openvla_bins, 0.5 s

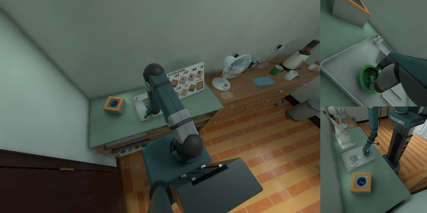R -101 56 1032, 0 54 84, -45 -75 48, 9, tips 15 30 125, 15 63 126, 6 43 74. Base. Camera 1728, 0 -53 -85

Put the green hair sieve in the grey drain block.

128 128 128 128 128 128 1 128 135 128 129 121 128 128 128 128 128 128 128
